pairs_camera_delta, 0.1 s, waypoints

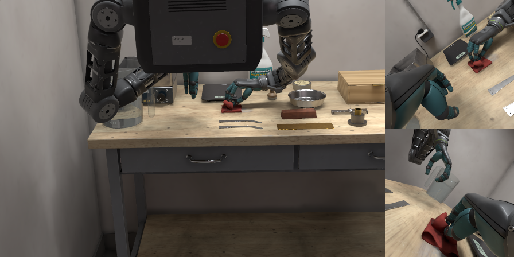R 151 -102 2166, -58 77 27, -81 -53 -24, 0, tips 14 39 124, 21 52 126, 4 53 125, -13 51 122. L 4 -130 2010, 5 94 35, -4 35 -93, 36, tips 15 -21 124, 21 -72 125, 4 -73 125, -13 -72 121. Base. Camera 1622, -4 -93 -36

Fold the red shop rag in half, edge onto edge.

R: position x=+0 y=+0 z=+0 grip=+28 thumb thumb_x=+1 thumb_y=-15 thumb_z=+0 index index_x=+0 index_y=+20 index_z=+0 middle middle_x=+0 middle_y=+16 middle_z=+0 ring ring_x=+0 ring_y=+14 ring_z=+0 | L: position x=-1 y=-1 z=+0 rotation rx=+0.2 ry=+0.8 rz=+0.0 grip=-1 thumb thumb_x=+0 thumb_y=+0 thumb_z=+0 middle middle_x=+0 middle_y=-1 middle_z=+0 ring ring_x=+0 ring_y=+0 ring_z=+0 | base forward=-1 left=+0 turn_left=+0.0
